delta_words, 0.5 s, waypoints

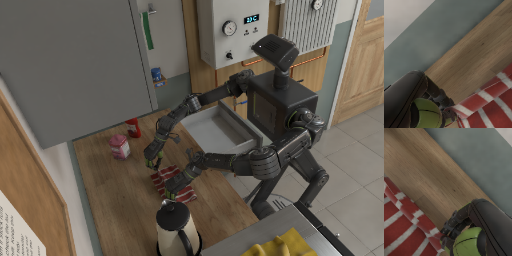R -266 1028 1007, 0 100 -1, -77 -1 -63, 0, tips 17 46 121, 21 59 125, 4 55 124, -12 53 122, -28 55 109. L -180 1028 821, -20 98 -8, 92 21 34, 0, tips 15 -41 125, 21 -51 126, 2 -49 126, -13 -47 122, -28 -49 109. Base. Camera 2002, -6 62 78, 100 9 0

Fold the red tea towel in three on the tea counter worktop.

R right 38 down 18 away 18 tipaway 0t501514493i499487495m500496498l501501500 L right 38 down 18 away 20 cw 1t504466483i497520491m503510495r500500500l500499500 B500500500
